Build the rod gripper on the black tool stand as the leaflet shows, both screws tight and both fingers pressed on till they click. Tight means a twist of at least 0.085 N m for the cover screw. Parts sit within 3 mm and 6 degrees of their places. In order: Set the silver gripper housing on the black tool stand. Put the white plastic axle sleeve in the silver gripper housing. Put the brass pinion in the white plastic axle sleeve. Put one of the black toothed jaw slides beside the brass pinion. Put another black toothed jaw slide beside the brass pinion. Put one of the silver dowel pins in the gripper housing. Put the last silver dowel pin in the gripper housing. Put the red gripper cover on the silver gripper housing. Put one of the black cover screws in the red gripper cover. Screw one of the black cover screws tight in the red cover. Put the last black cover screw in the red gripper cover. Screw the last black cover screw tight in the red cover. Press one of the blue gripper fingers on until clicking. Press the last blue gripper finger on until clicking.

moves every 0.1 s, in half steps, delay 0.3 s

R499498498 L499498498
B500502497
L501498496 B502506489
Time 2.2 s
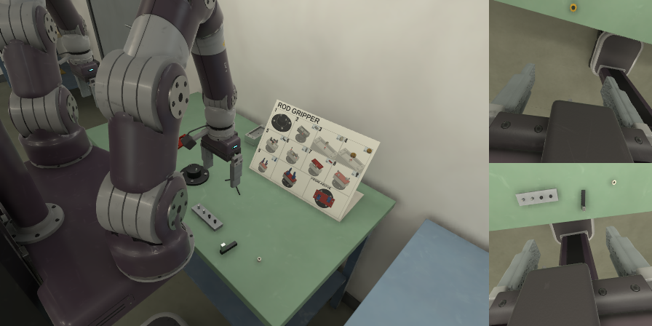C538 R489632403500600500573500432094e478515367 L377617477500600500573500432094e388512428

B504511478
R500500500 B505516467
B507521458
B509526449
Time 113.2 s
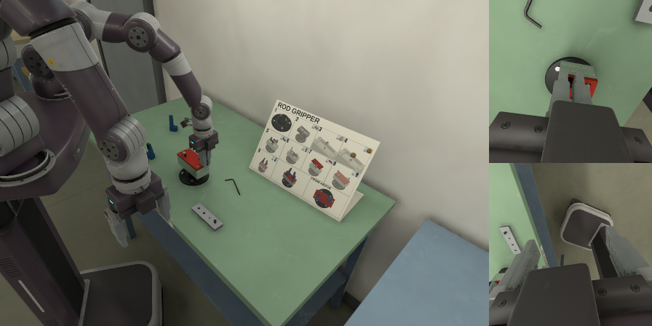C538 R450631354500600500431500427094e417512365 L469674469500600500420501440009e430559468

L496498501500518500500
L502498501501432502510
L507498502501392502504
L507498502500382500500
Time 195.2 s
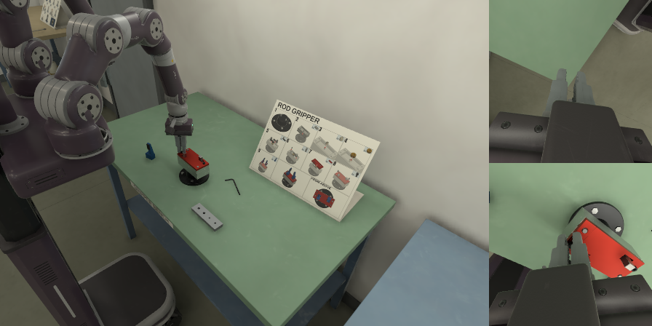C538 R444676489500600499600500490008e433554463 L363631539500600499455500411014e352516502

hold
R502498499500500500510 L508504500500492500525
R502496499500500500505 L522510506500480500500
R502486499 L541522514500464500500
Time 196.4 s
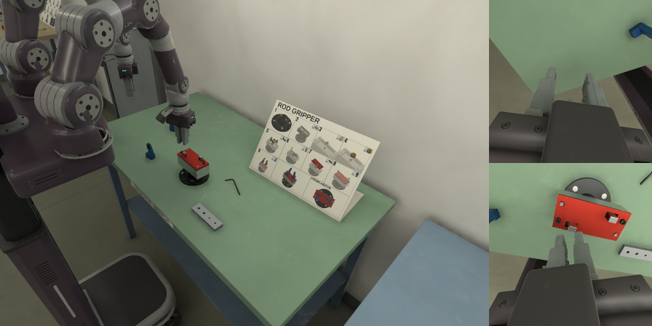C538 R449660480500600500591500459013e434541455 L385645549499600499526500403039e366528514

R538458401498536501500 L577546531501428498500
R538458401498536499500 L577544531502428499500
R540458402498536499500 L572546530502432499500
R540458402498536501500 L561556525503442497500
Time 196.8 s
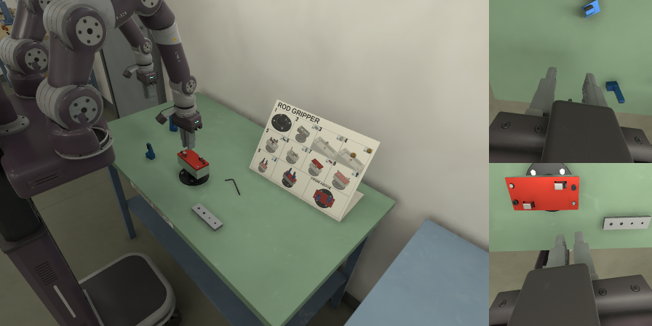C538 R458651460500600501577501436013e439530441 L402655556500600499571500430039e377541520

R538458403498534501500e509466433 L546564519503456497500
R538458403498534501500e505468434 L525554510501476498500
R538458403496534501500 L507534502501492498500
R535462408496534499500 L500516500
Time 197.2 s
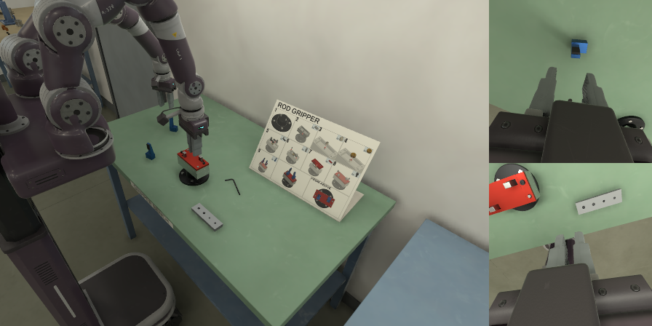C538 R467642439500600501558501418013e442521425 L416667563499600500595501470039e387557525

R532466417498530499500
R523474440498522499500
R513484463498514501500
R506492484
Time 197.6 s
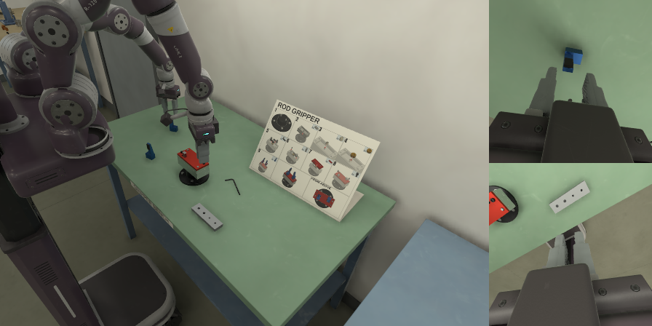C538 R475633420500600501536501407013e442515411 L419673563500600500597500477039e389566526

hold
R499498498
hold
hold
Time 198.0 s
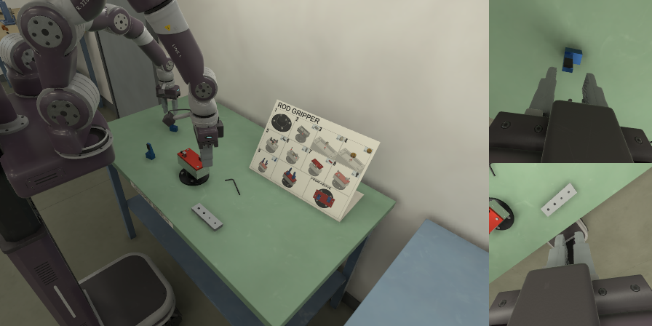C538 R478631413500600501528501404013e442513406 L419673563500600500597500477039e389566526

hold
R498498499 L498498499
R496498501 L496498499
hold
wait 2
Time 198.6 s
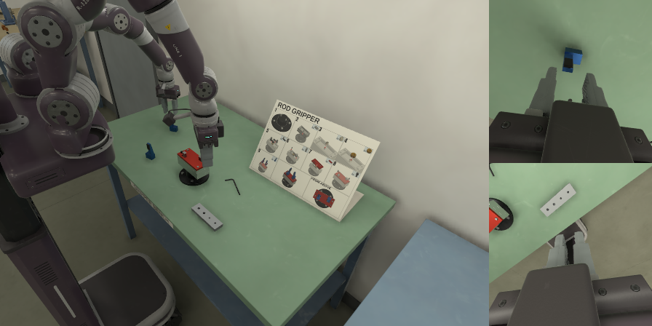C538 R478630413500600501528501404013e442513406 L419673563500600500597500477039e389565526

L496508499
L494522500
L494542502
L496558501
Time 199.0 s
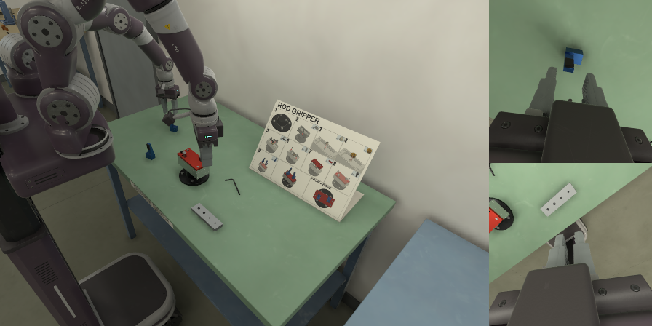C538 R478630413500600501528501404013e442513406 L418673563500600500597500477039e389565526

L498558499
L499548496
L499534496
L498520499
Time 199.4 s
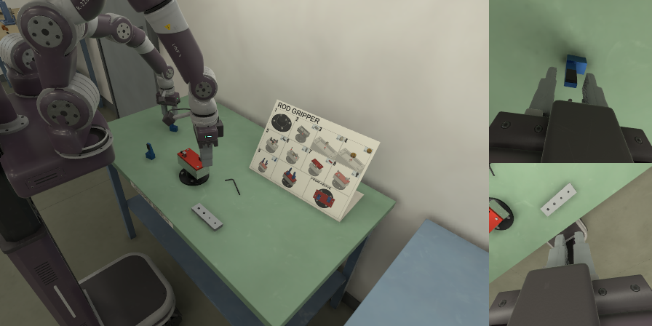C538 R478630413500600501528501404013e442513406 L417684564500600500597500477039e389573527

L498508501
hold
hold
L499498498500500500462
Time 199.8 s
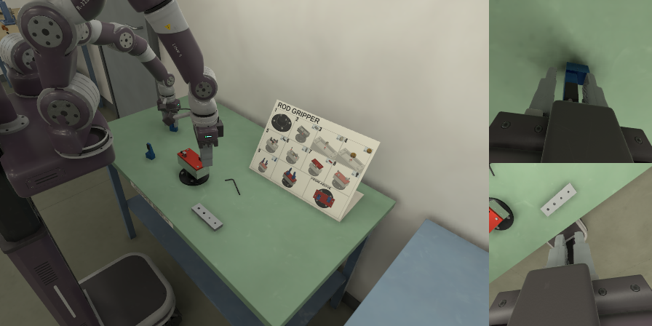C538 R478630413500600501528501404013e442513406 L418691564500600500597500477039e389581528

hold
hold
hold
hold
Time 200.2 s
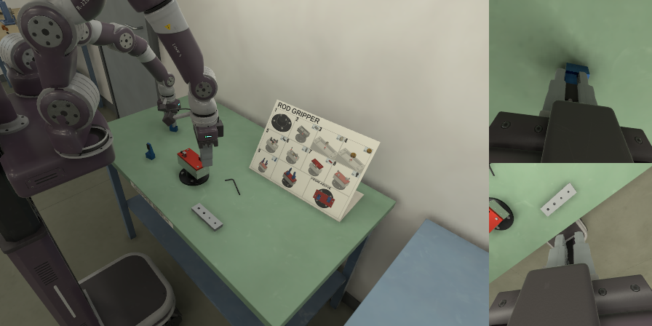C538 R478630413500600501528501404013e442513406 L418691564500600500597500477016e389581528

hold
L498488499
L498474494
L507454481500494500500
L516442460498488501500
L529446437498480501500
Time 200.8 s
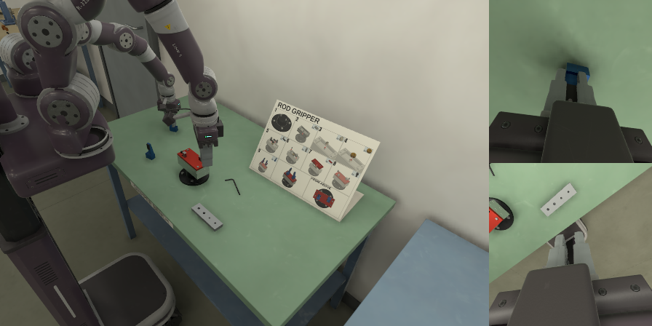C538 R478630413500600501528501404013e442513406 L418690564500600500597500477016e389580528

L538460417498474501500
L540468409498472501500
L542468408500472500500
L540468409500472500500
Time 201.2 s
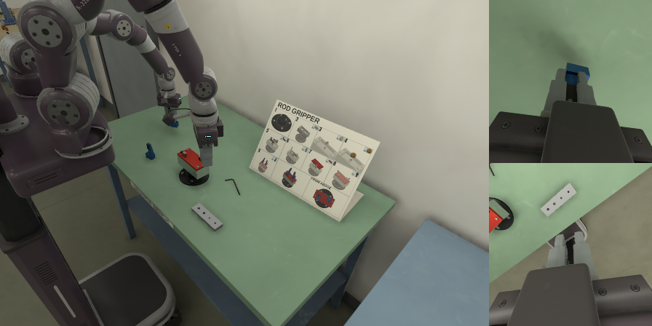C538 R478630413500600500528500404013e442513406 L420681558500600500599500483016e392568523

L540468409498472501500
L540468409498470501500
L542468408498470499500
L542468408498472499500
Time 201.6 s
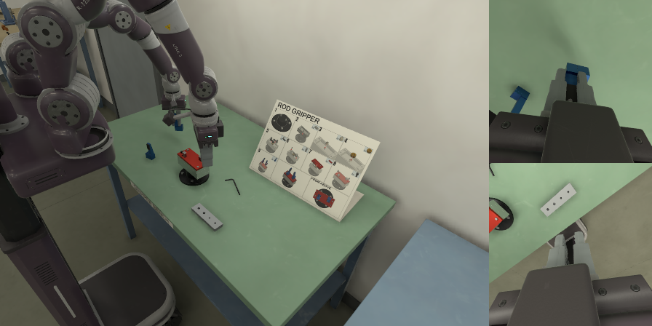C538 R478630413500600500528500404013e442513406 L431673536500600501600500507016e399559511

L540470409498472501500
L540470409498472501500
L542468408500470500500
L542468408500470500500
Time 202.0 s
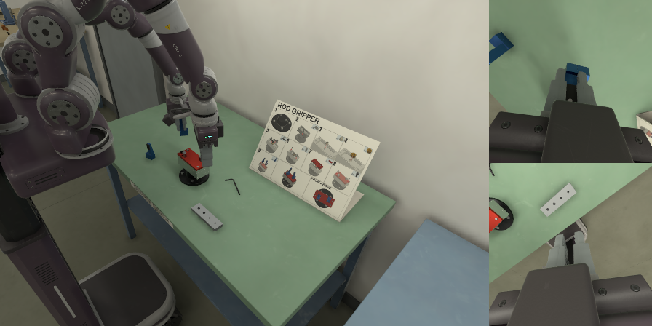C538 R478630413500600500528501404013e442513406 L441667516500600501596500528016e404553498

L542468408498472499500
L542468408498472499500
L540472411498472499500
L533494423500476500500
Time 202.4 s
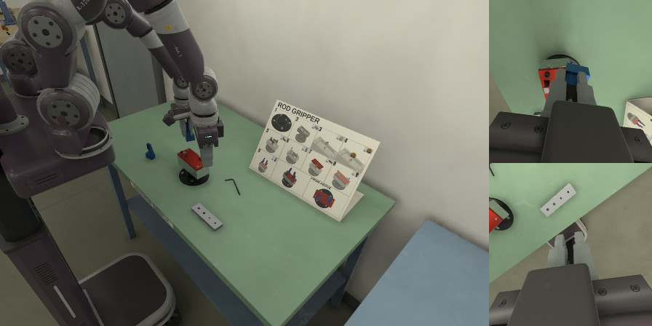C538 R478630413500600500528501404013e442513406 L450660497499600501587500549016e408549485

L526518441500482500500
L514528467498490499500
L503524489498496499500
L498514499
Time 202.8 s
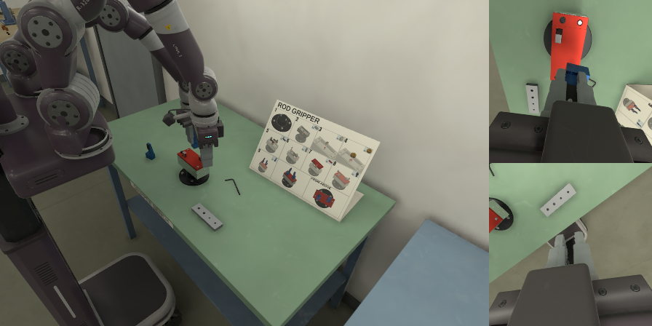C538 R478630413500600501528501404013e442513406 L459656478499600501576500565016e411549474

hold
hold
hold
L498502499502494499500
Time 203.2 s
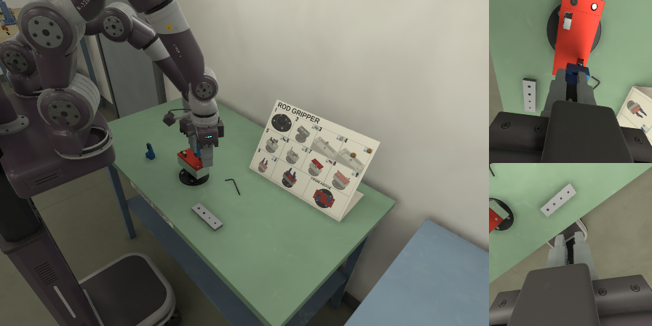C538 R478631413500600501528501404013e442513406 L461661474499600500573500569016e413554471

L498504499500490500500
L498506499
L498508501
L498510501
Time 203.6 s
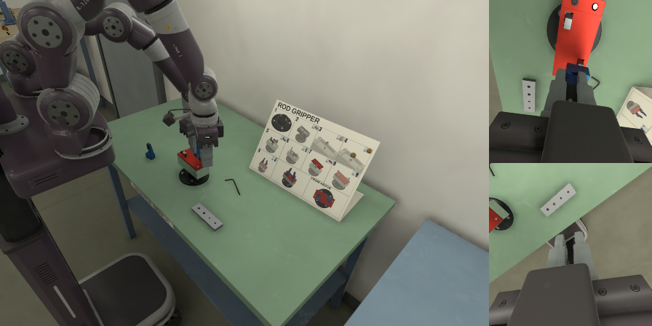C538 R478630413500600501528501404013e442513406 L461662474500600500572500569016e414554471

L498510501
L496510499
L496516499
L496520501
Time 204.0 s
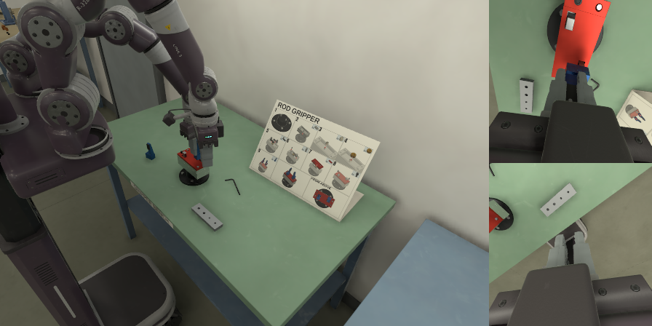C538 R478630413500600501528501404013e442513406 L461664473500600500570500572016e414556471

L496526501
L496530501
L496536501
L496540501
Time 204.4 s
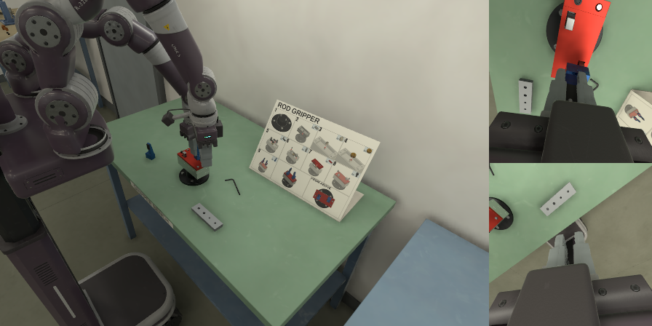C538 R477630413500600501528501404013e442513406 L461664473500600501569499572016e414557471

R505500503498500501500 L494546502
L494548502
R505502505 L505502505500500500500
hold
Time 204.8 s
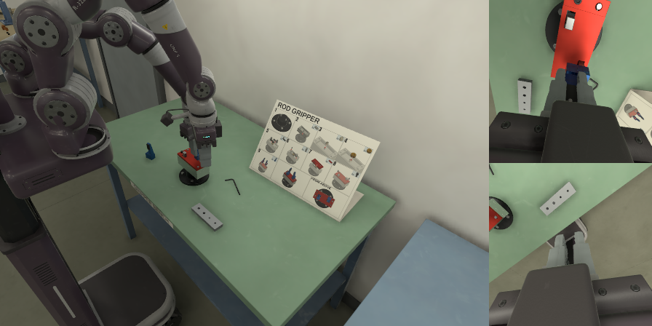C538 R477630413500600501528501404013e442513406 L462664473501600502569498572016e415557471

hold
hold
hold
L494504500
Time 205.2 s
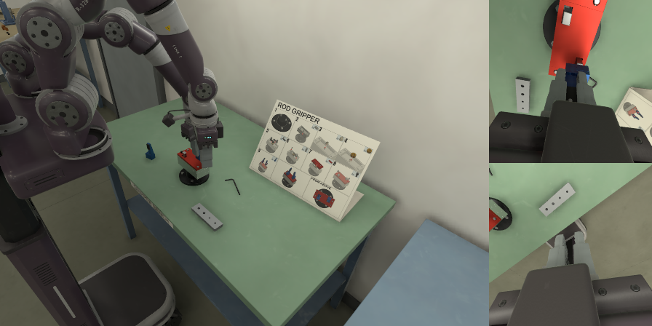C538 R478631413500600500528500404013e442514406 L464664473501600502570498572016e415557471

L494502502
L496500501
L496498501
L494494502
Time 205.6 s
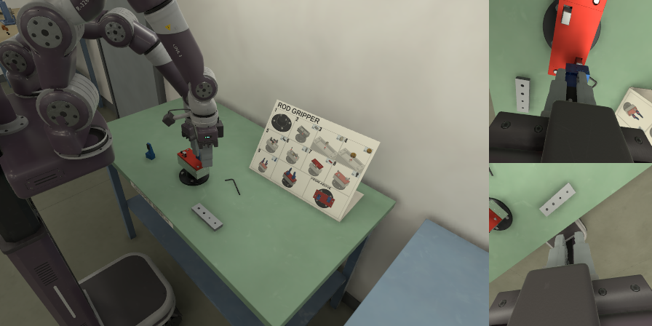C538 R478631413500600500528500404013e442514406 L463664473501600502569498572016e415557471

L494490500
L498488499
hold
hold
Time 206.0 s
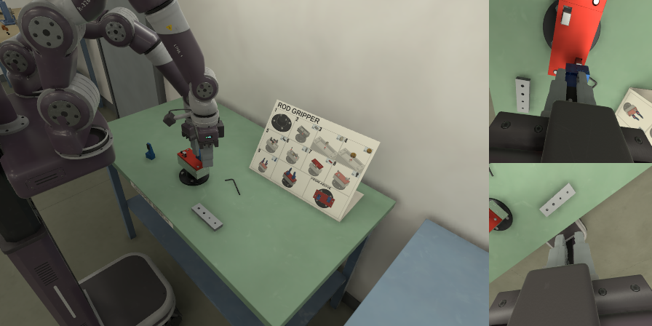C538 R478631413500600500528500404013e442513406 L463664473501600502569498572016e414557471

hold
L496498501
hold
L496498501498502499500
L494500502498506499500
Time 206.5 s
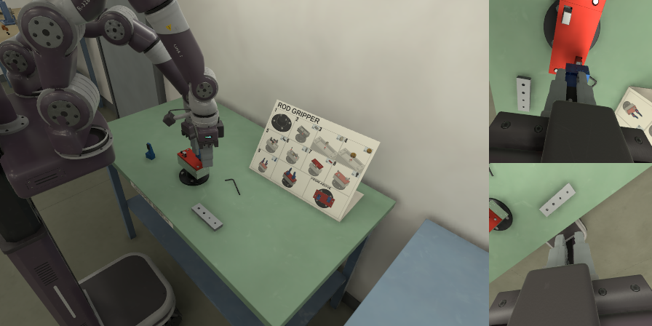C538 R478631413500600500528500404013e442513406 L463663473501600502569498572016e414556471

L490500503495510497500
L490502503492510494500
L490500503495508495500
L492500502497506497500
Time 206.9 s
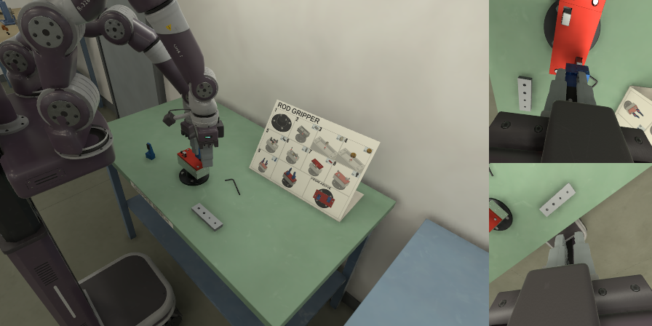C538 R478631413500600500528500404013e442513406 L463663473501600501570499571016e414556471

L496498501498504499500
hold
hold
hold
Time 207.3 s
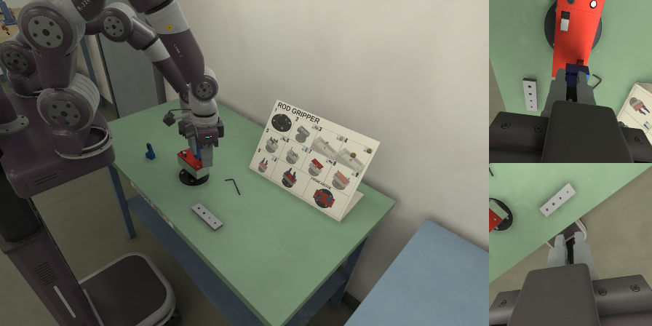C538 R478631413500600500528500404013e442513406 L461664474505600496575499566016e413554473

L496498499
L494498500499498498500
L496500499
L496502499
L496504501
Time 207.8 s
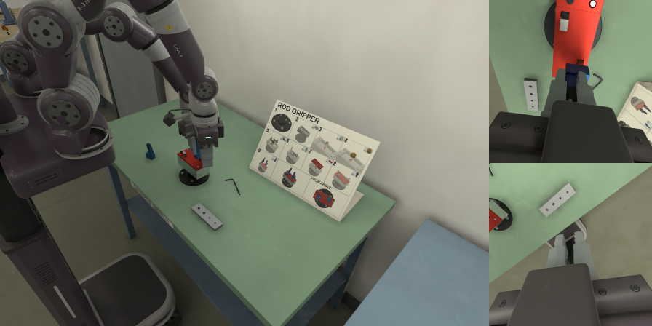C538 R478631413500600500528500404013e442513406 L461664474505600496576499565016e413554473

L498504501
L498504501
L496504499
hold
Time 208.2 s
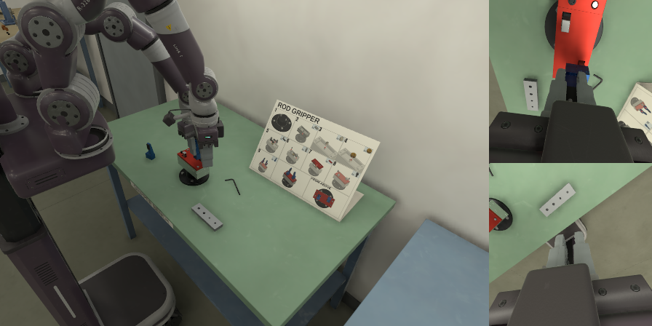C538 R478631413500600500528500404013e442513406 L461664474505600496575499566016e413555473

hold
L498498501
hold
hold
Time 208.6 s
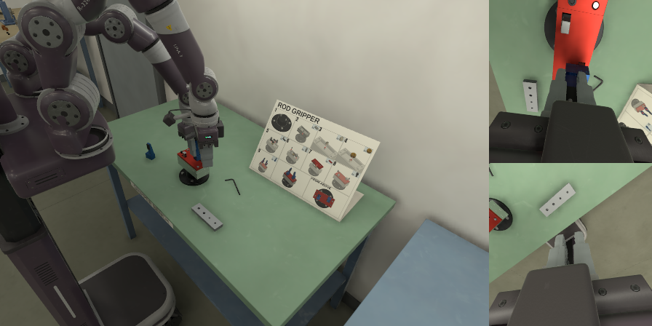C538 R478631413500600500528500404013e442513406 L461666474505600496575499566016e413555473

L496502501
L496506499
L498508499
L499510498
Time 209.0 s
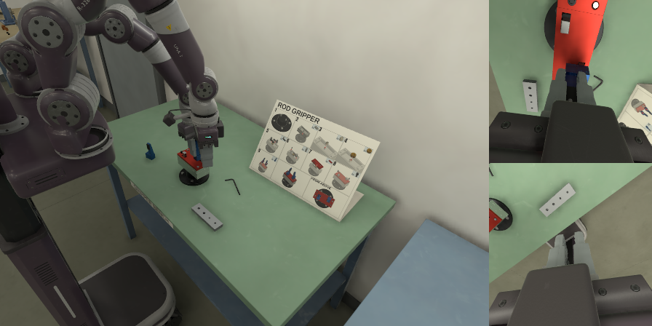C538 R478631413500600500528500404013e442513406 L461666474505600495575499566016e413556473

L499510498
L498510499
L496512499500500500500
L496518499
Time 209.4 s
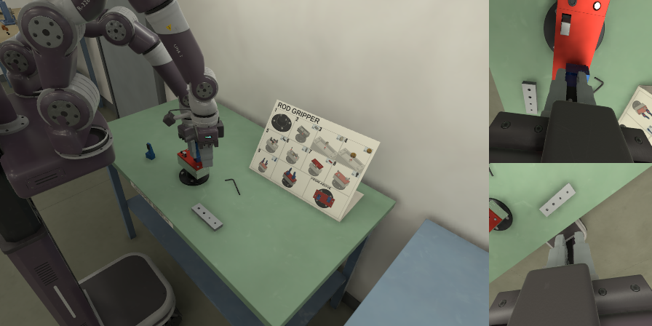C538 R478631413500600500528500404013e442513406 L461668473505600496575499566016e414557473

L496522499
L498522501
L496524501
hold
